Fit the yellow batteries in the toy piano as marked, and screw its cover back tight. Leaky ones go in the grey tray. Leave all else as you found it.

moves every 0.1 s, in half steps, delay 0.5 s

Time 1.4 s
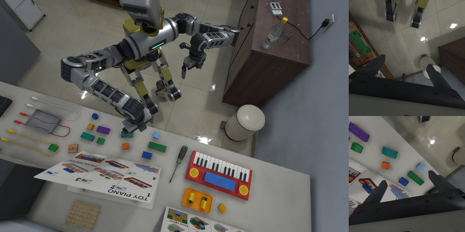C567 R472698316500600500579500561110e412643355 L536700401500600500579500561110e587673444

hold
R500496500 L500496500
R500488500e500488500 L500488500e500488500
R500476500e500474500 L500476500e500474500
R500464500e500462500 L500464500e500464500
R500456500e500458500 L500456500e500458500
R500446500e501454502 L500446500e498452499
R500450500e501456502 L500450500e500454500
R500458500e500458500 L500458500e500458500
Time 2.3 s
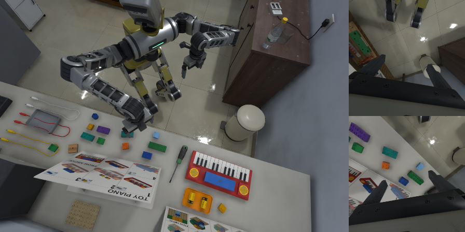C567 R473696315500600500579500561110e412642355 L536698401500600500579500561110e587672444

R500458500e500458500 L500458500e500458500
R500460500e500458500 L500458500e500458500
R500458500e500458500 L500458500e500458500
R500460500e500458500 L500460500e500458500
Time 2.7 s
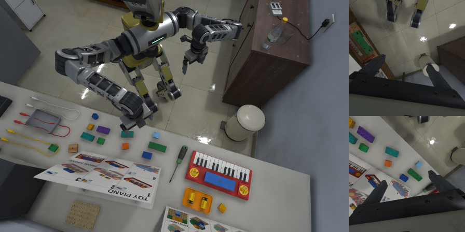C567 R472684316500600500579500561110e412631356 L536686401500600500579500561110e587660444

R500458500e500458500 L500460500e500458500
R500458500e500458500 L500460500e500458500
R500456500e500458500 L500456500e500458500
R500460500e500460500 L500458500e500458500
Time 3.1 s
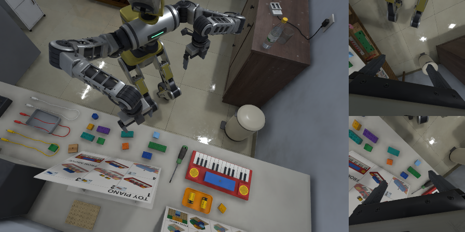C567 R472676316500600500579500561110e412624356 L536679401500600500579500561110e587654444

R500462500e500460500 L500460500e500460500
R500462500e500460500 L500462500e500462500
R500460500e500460500 L500462500e500460500
R500464500e499462498 L500464500e500462500
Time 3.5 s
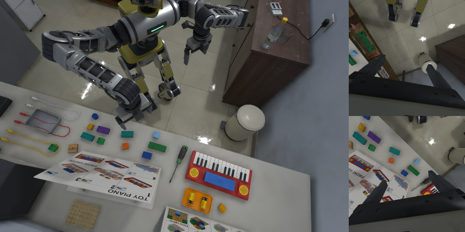C567 R472666316500600500579500561110e412612356 L536668401500600500579500561110e587642444

R500474500e497464497 L500474500e502468501
R500488500 L500488500
hold
hold
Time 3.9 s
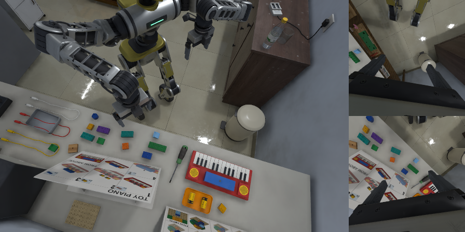C567 R472658316500600500579500561110e412604356 L536660401500600500579500561110e587634444

hold
hold
L500498500
B503500505
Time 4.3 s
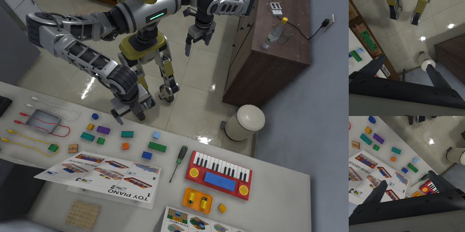C567 R472654316500600500579500561110e412599355 L536657401500600500579500561110e587630444

B510500517
B520501532
R506502498 B530501547
B538502559
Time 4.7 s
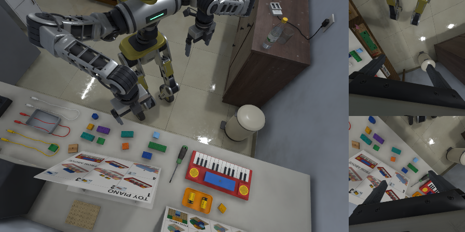C567 R472654316500600500579500561110e412599355 L536656401500600500579500561110e587629444

R504500499 L502500501 B542502567
L502500501 B544503570
B543503569
B540503563
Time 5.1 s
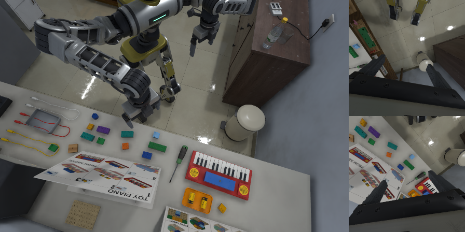C567 R485654312500600500575500566110e420599349 L543656402500600500575500566110e590629447

B533502554
B525501541
B515500526
R496498499 B507500509
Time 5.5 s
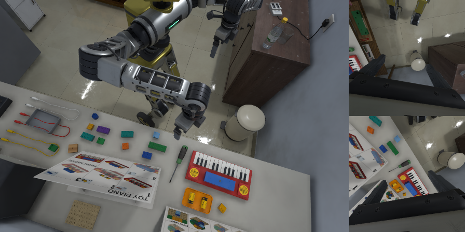C567 R532654304500600500558500581110e463599324 L568656404500600500559500581110e604629460

L496498499 B504500495
R496500499 B508500482
L501500498 B516500471
R501502498 B523499461
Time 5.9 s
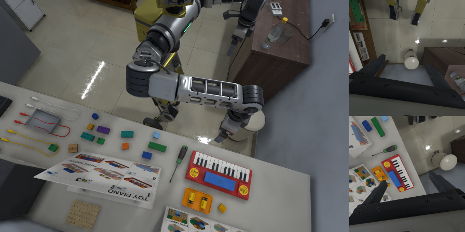C567 R559654304499600500547500588110e488599316 L582656409500600500548500588110e610629469

R499500498 L501502498 B529498451
R498500499 B533498442
B537498435
L501500498 B540498429
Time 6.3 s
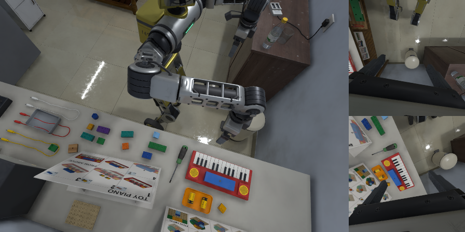C567 R556654300500600500551500586110e485599315 L583656403500600500552500586110e615629462

R499500498 B543497425
B544497422
B544497421
B544497421
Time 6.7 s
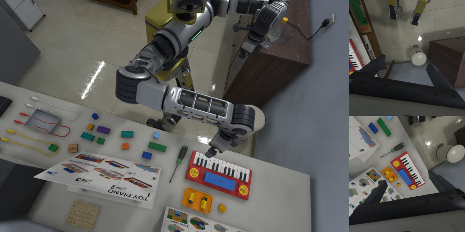C567 R546654287500600500563500578110e479599312 L588656385500600500563500578110e626629443

B543497424
B540497429
B537497434
B533498441
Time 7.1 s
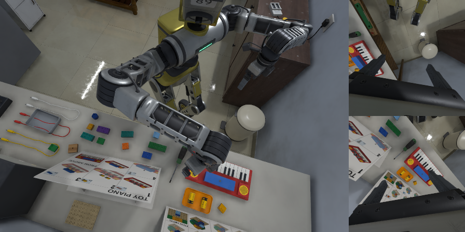C567 R527654269500600500579500561110e468599309 L591656355500600500579500561110e640629404

B528499450
R502500501 L501500502 B522499460
B517499470
B511500481
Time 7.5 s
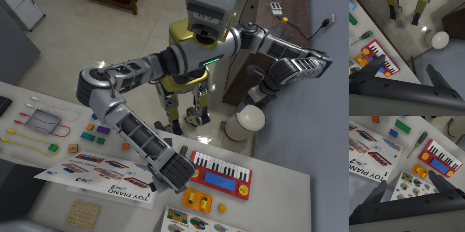C567 R505654257500600500591500542110e456599309 L586656327500600500591500542110e645629363

hold
R504498501 L503500503
R502498501
L500500500
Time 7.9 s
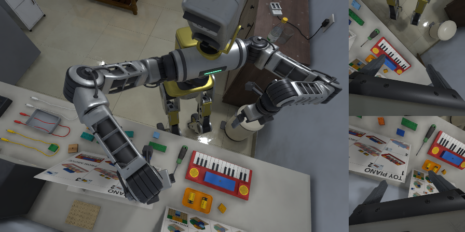C567 R490654252500600500596500529110e448599310 L580656310500600500596500529110e643629334

hold
hold
hold
hold
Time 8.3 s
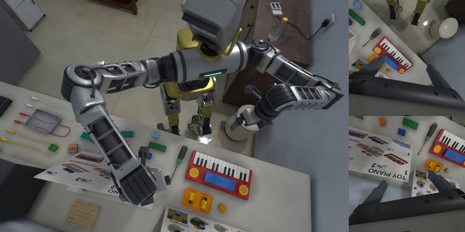C567 R489654251500600500596500527110e447599311 L579656308500600500596500527110e642629328

R498500501
R494498500500502500500
R486498502500506500500
R480496504498510499500
R475494506498512499500e484498517
R466494506498516499500e484496522
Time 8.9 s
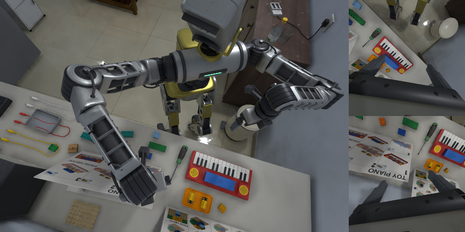C567 R488654251500600500596500527110e447599311 L579656307500600500596500527110e642629328

R461496508498518499500e478500525
R457496511499520496500e473504527
R454498514499524496500e471508530
R451500517499526496500e468510533
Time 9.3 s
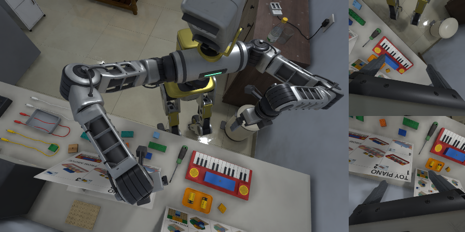C567 R486654252500600499597500523110e445600312 L579656307500600500596500527110e642629328

R451504519498528494500e467514535
R452506521500528492500e465518538
R453514525501528489500e465524538
R457518525503530489500e465528536
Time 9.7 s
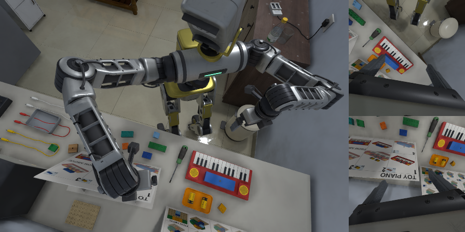C567 R478652253502600497599498510110e441600317 L579656307500600500596500527110e642629328

R464524527502530487500e464534534
R473528527504528486500e466540531
R483534526506526484500e469546528
R495538525507524483500e473550523
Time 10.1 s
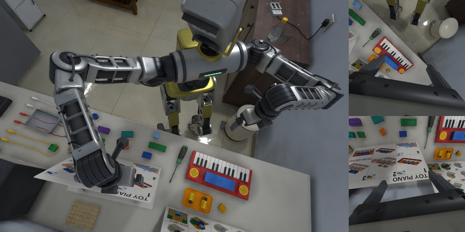C567 R467653257506600496599493490110e433603325 L579656307500600500596500527110e642630328

R507540525509522481500e475556516
R519542521511520480500e478558511
R531542520511516480500e484560503
R543540518511514482500e488562495
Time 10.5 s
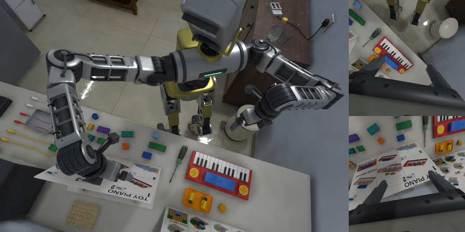C567 R459659264517599495592483466110e424613334 L579656307500600500596500527110e642629328

R557536514511510482500e493562485
R567532513512506484500e499560475
R575528513512502486500e505556469
R583520513511498486500e510550464
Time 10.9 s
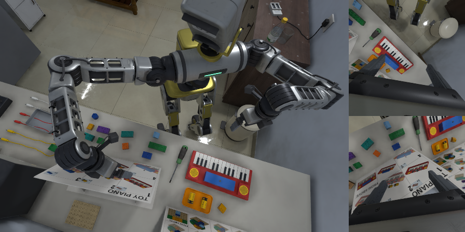C567 R461668268530595498582473450110e419625337 L579656307500600500596500527110e642630328

R586514516511496488500e514548456
R589508519510494493500e519536451
R589502519508492498500e522520449
R589496523506490500500e528512446
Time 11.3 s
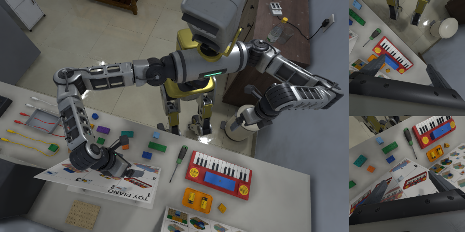C567 R472675271541591503576468443110e418635334 L579656307500600500596500527110e642630328

R583494527503488503500e531504445
R575492528502488506500e534496446
R569490529500488508500e536488447
R561492530499488511500e536480452
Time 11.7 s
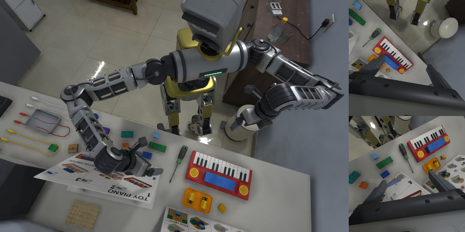C567 R490678275548587511574467442110e421645325 L579656307500600500596500527110e642629328

R553494530496490514500e535474456
R544494529494492516500e534468461 Le502498501
R536494529494492516500e533464465 Le501500502
R526496525493494517500e533462471
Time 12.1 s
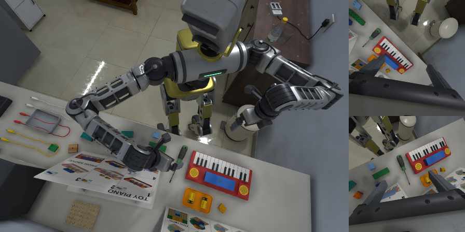C567 R510677281543588518581471448110e430646310 L579656307500600500596500527110e642629328

R520498523491496517500e530460476
R514498519491496517500e530458481
R511498516491496517500e528458483
R506500513490498516500e526460488
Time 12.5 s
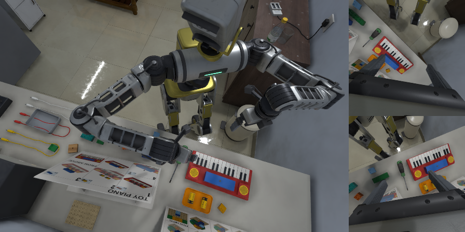C567 R521675287532593518587479455110e438639301 L579656307500600500596500527110e643629328

R501500510490500516500e522460491
R498500509489502514500e520464496
R498500507491502513500e518468497
R497500505493500511500e516474499
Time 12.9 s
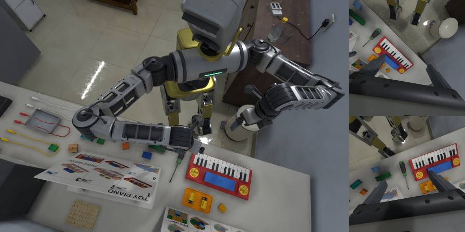C567 R525675292518597513591488459110e445630297 L579657307500600500596500527110e642629328

R496500501494500508500e513476500
R496500501496500507500e508482500
R496498501495502506500e508486500
Re504492501
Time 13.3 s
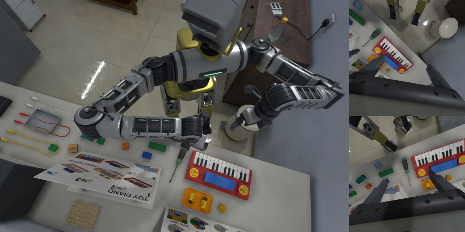C567 R525675294507600505591495459110e449622295 L579657307500600500596500527110e643629328

hold
hold
R499518496500500500493 L504496493500486500496e502488506
R497542490500500500477 L507490483500468500484e506468513
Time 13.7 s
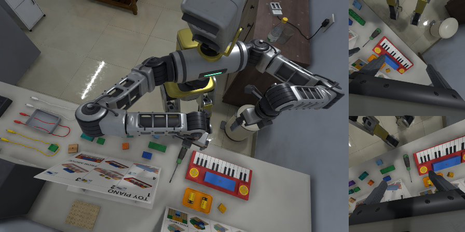C567 R524675295502600502591499459110e451619295 L579656307500600500596500527110e643629328

R493570483 L510484470500444500500e507438523
R491590478500500500484 L513480461500422500488e503422530
R492604473 L517476451500410500500e494438523
R494606473500500500486 L518472449500408500488e488462510
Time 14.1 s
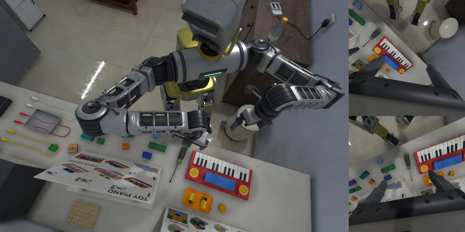C567 R524675295500600500591500459110e452618296 L579656307500600500596500527110e643629328

R494602475 L516474449498408501500e485474500
R496594478498500501495 L516478449498408501490e483478499
R496578487 L515480452500412500500
R496560493 L514480456500420500496
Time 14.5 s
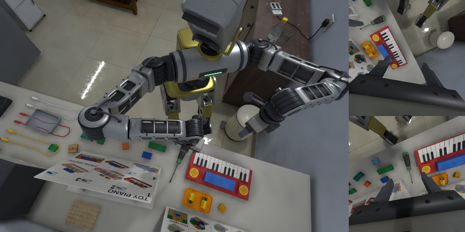C567 R523692291500600500591500459071e451627293 L582653300500600500573500568082e643615334

R497536497499500498500 L509484466499440498500
R499518498 L506490479499462498500
R500508500 L502496491498482501500
R500504500 L501498498
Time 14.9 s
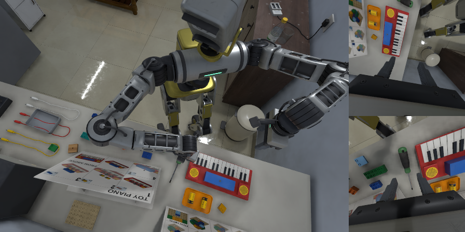C567 R522711286500600500591501459052e453634291 L585648290500600500521500598060e640611334

hold
R500500500
hold
hold
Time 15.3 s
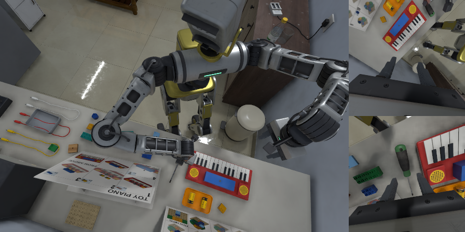C567 R521720285500600500591500459052e454639290 L587644283500600500474500596056e636608332

R500506500
R501516502
R501532502
R501544502
R501550502e515520493
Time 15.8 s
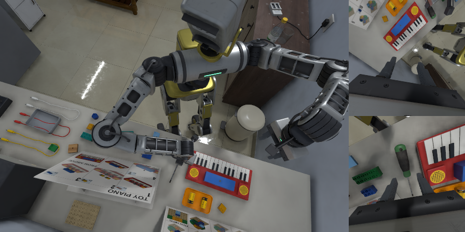C567 R521720285500600500591500459052e454639290 L587644283500600500473500596056e637608333

R501548502e515518493
R500536500
R498522501
R500508500
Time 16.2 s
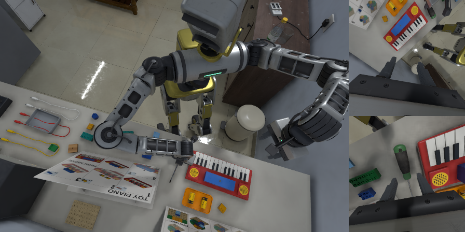C567 R521727286500600500591500459052e455642289 L587644283500600500473500596056e637608333

R501504502
hold
hold
R500500500500500500460
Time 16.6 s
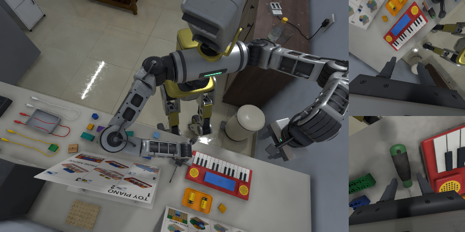C567 R521734286500600500591500459052e457646288 L588644283500600500473500596056e637608333

R500500500500500500460
R500500500500500500469
hold
hold
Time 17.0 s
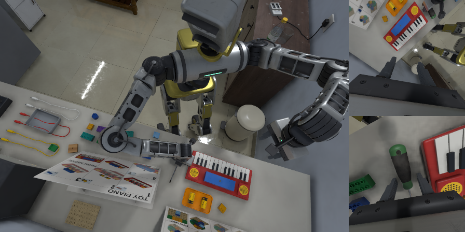C567 R521735286500600500591500459052e458646288 L587644283500600500473500596056e637608333

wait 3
R500484500
R500468500
R500448500
R501434502
R502442499
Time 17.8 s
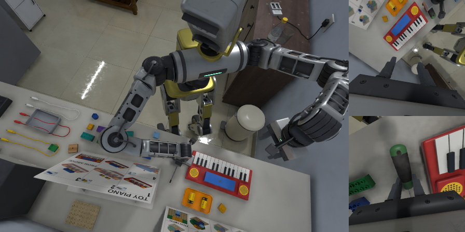C567 R521735286500600500591500459027e458646288 L587644283500600500473500596056e637608333

R500464500
R500484500
hold
hold
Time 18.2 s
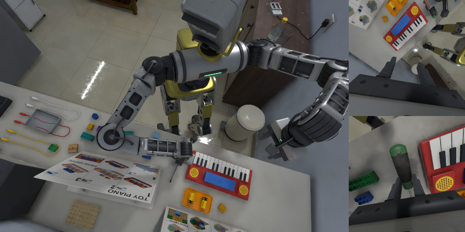C567 R521725286500600500591500459027e455641289 L587644283500600500473500596056e637608333

R502484499e500486500
R508464500503502495500e491480505
R535444500508514477500e481484512
R565432499515526460500e475492516
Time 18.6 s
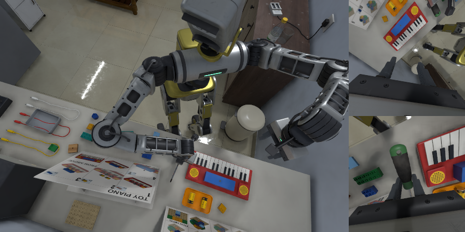C567 R521720286500600500591500459027e454639290 L587644283500600500473500596056e637608333

R585422499522532447500e475500516
R596420498528534441500e477510513
R597422496534534440500
R599426497538534440500 L500504500
